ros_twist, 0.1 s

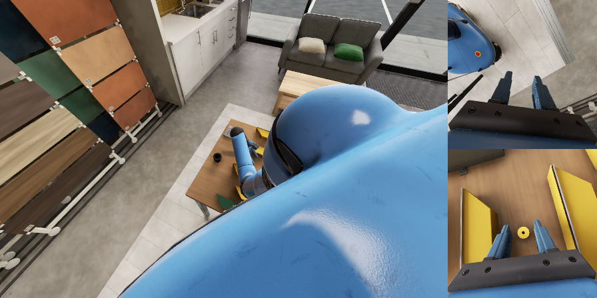R 299 -484 39, -56 -20 -81, -34 94 0, 44. L 90 532 31, 0 0 -100, 38 93 0, 40. Base. Camera 82 -46 854, 41 -36 -84, -66 -75 0

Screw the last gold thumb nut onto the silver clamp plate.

right_twist: {linear: {x: 0.001, y: 0.002, z: 0.027}, angular: {x: 0.48, y: -1.35, z: 0.00}}
right_gripper: {position: 0.044}
left_twist: {linear: {x: 0.000, y: 0.000, z: 0.000}, angular: {x: 0.00, y: 0.00, z: 0.00}}
left_gripper: {position: 0.040}
cmd_vel: {linear: {x: 0.000, y: 0.000}, angular: {z: 0.00}}
